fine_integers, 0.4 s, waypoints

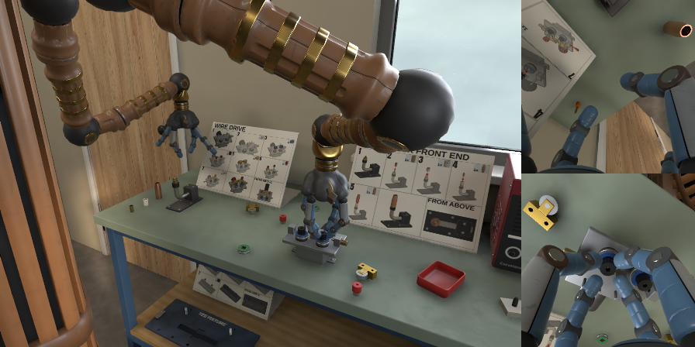R 578 -205 109, 0 0 -100, -10 100 0, 29, tips 0 -24 178, 24 0 178, 0 24 178, -24 0 179. L 539 547 166, 0 0 -100, -90 -44 0, 51, tips 0 35 179, 145 0 158, 0 -35 179, -145 0 158. Base. Camera -91 -793 606, 57 74 -35, 79 -61 -1
57760,-20508,10921,-1547,31373,-70,2907,0,-2431,17832,2391,-14,17836,12,2436,17842,-2396,-18,17859,53853,54721,16569,26624,-16664,21,5050,0,3509,17881,14538,2,15820,-26,-3501,17910,-14506,2,15850,0,0,0

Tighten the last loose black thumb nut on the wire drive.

57774,-20508,11062,-14173,28065,-3,2816,0,-2439,17832,2401,-17,17834,15,2401,17832,-2275,-24,17784,53834,54738,16584,26590,-16669,35,5068,0,3555,17886,14636,2,15793,-48,-3546,17857,-14506,2,15812,-30,11,-5
